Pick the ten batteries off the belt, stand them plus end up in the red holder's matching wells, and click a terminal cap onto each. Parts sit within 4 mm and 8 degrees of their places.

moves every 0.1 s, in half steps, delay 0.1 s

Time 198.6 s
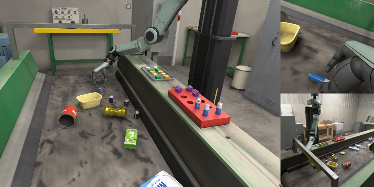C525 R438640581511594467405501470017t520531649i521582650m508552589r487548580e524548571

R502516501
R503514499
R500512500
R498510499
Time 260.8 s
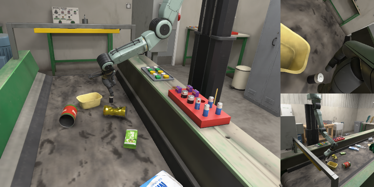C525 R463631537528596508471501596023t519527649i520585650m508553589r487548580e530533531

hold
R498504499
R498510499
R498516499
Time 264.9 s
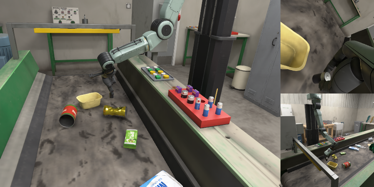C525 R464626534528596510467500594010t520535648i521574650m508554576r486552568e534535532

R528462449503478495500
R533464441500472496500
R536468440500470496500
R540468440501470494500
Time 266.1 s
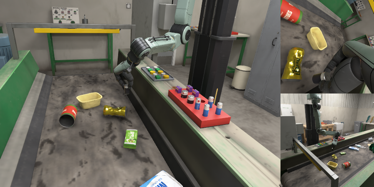C525 R490602496520594527414504551010t520535648i521574650m508554576r486552568e559540537

R546462446495468497500
R545462447495468497500
R544460446495468497500
R545458447495470497500
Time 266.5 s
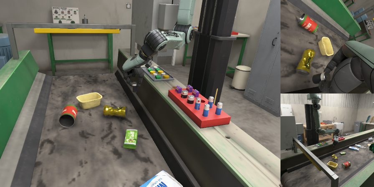C525 R502592483513595529403506525010t520535648i521574650m508554576r486552568e562540539

R548460451494470499500
R548460451494468499500
R549462449494468499500
R549462449494470499500
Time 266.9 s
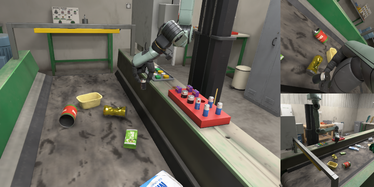C525 R511584473507596527400506503010t520535648i521574650m508554576r486552568e564540541

R549462449494470499500
R551462450492468498500
R552462451492468498500
R553462454494468499500
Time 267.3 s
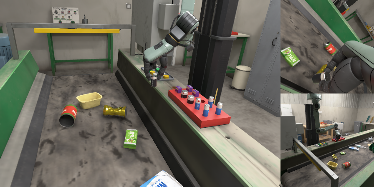C525 R524574461500597523403506476010t520535648i521574650m508554576r486552568e564540541

R553462454494468499500
R556464453494468499500
R558466454494468499500
R557468459494470499500
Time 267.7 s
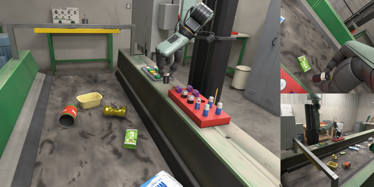C525 R535567452495598519411504455010t520535648i521574650m508554576r486552568e565540539

R558472461494470499500
R561482465496468500500
R561490465496468500500
R562498466497468498500
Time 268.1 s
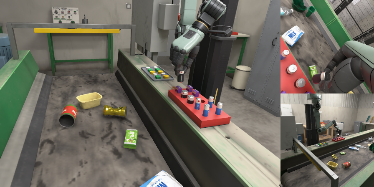C525 R548563444490599514424502435010t520535648i521574650m508554576r486552568e566540537

R563504469498468499500
R562508471500470500500
R556514474501474498500
R545520481501478498500
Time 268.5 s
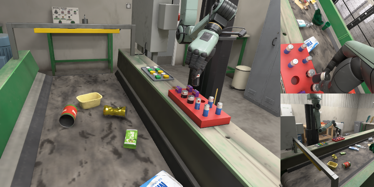C525 R563565437487598512443502418010t520535648i521574650m508554576r486552568e567540535

R534524489498484499500
R519528495498490499500
R511530497
R504530497
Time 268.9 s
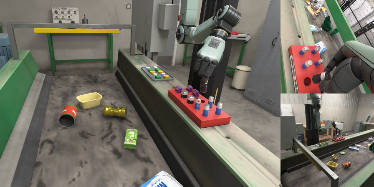C525 R567572435486598510448502415010t520535648i521574650m508554576r486552568e567540537

R501530498
R500528500
R499524502
R499516502
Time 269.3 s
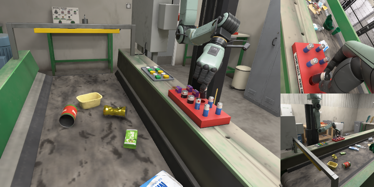C525 R567577435486599510448502415010t520535648i521574650m508554576r486552568e567540538

R500510500
hold
hold
hold
hold
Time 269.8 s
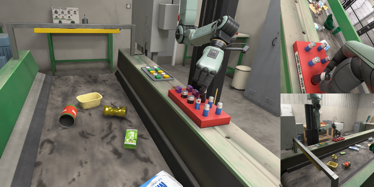C525 R567579435486599510448502415010t520535648i521574650m508554576r486552568e566540539

R499502502501498498500
R499504502503498499500
R499504502
R502504501
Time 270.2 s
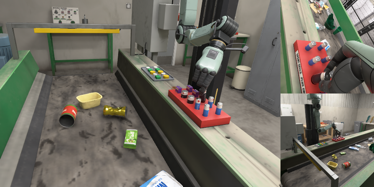C525 R567579435487598511449503414010t520535648i521574650m508554576r486552568e566540539

R502506501
R500504500
R497502501
hold
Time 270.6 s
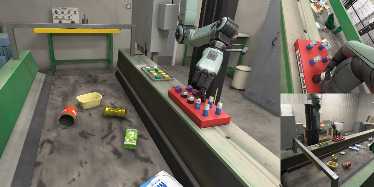C525 R566580435487598511449503414010t520535648i521574650m508554576r486552568e566540539

R498500503
R501500503502500501500
R502502501503500504500t501518495i504480493
R503504499503500506500
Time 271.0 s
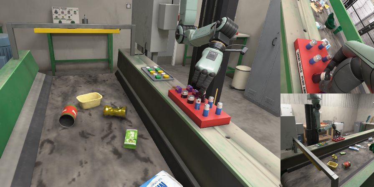C525 R567581436485598512449503414010t520535648i521574650m508554576r486552568e566540539

R504506497503500506500
R505506496503500506500
R504504497
R503500499502500501500
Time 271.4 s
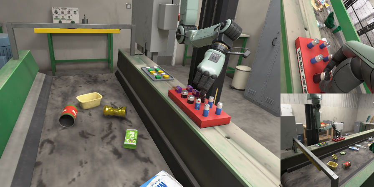C525 R567582435481597514448503414010t519535648i523574651m508554576r486552568e567540537

hold
hold
R500502500502500501500
R503506499
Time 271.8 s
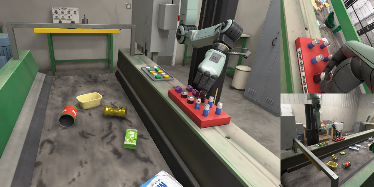C525 R567582435481597515448503414010t519535648i523574651m508554576r486552568e567540536

R503508499501500503500
R502508501
R502508501
R500508500t503518495i502480493
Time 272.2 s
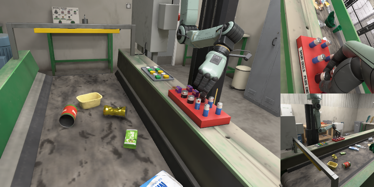C525 R567584435479597516448503414010t519535648i523574651m508554576r486552568e568540536

R500508500
R500506500
hold
hold
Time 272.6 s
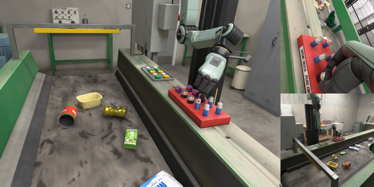C525 R567585435479597516448503414010t520535648i522574650m508554576r486552568e568540536

hold
R499500502t502509498i501490497
Rt499500500i500499500
R500500500t500499500i500501500
hold
Rt500500499i500501500
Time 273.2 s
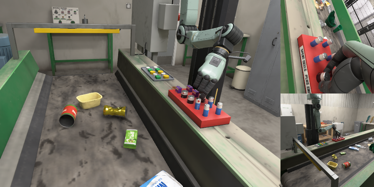C525 R567585435480597516448503414013t520533649i522575651m508554576r486552568e567540536

Rt500499500
Rt500495500i500505500m500500501r500500501
Rt500494500i499508499m500501504r500498505
Ri499506499m500498508r500499506
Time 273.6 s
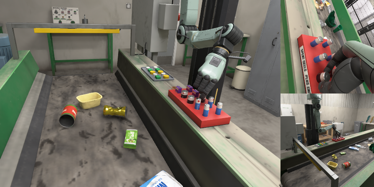C525 R567585435480597516448503414017t519530648i522579651m508554577r486552568e567540536

Rt500499500m500500507r500499506
R500496500t500501500i499500500m500500507r500499506
R500492500t500502500m500500503r500498505
R502484501m500500502r500498504
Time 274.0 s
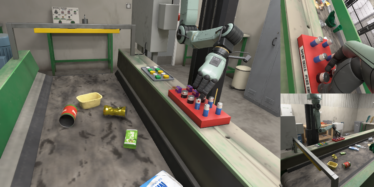C525 R567584435480597516448503414021t519528648i520583650m508554586r487550577e567540536

R502474501m500500502
R500468500
R498468499
R498476499m500499502
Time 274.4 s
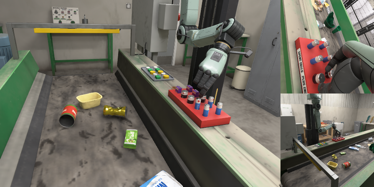C525 R568579435480597515448503414020t520529648i520583650m508553588r487548580e568540535

R500490500
hold
hold
R500492500t500499500i500499500
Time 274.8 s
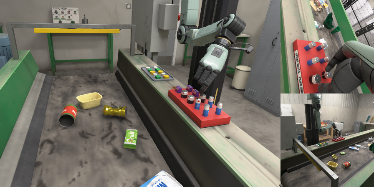C525 R567576435480597516448503414020t520529648i520583650m508552590r487548580e568540535

R500482500t500503500i500495499m500500499r500500499
R499478502t500500501i500499500m499500500r500501500
R497476501t500501500i500498500r500501500
R498476499i500502500r500500501
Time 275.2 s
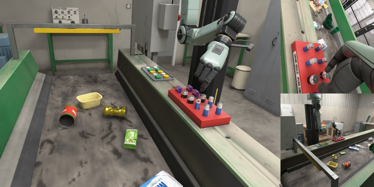C525 R567573435480597515449503414018t520530649i520581650m508552589r487549579e568540534

R500480500
R502490501
hold
hold
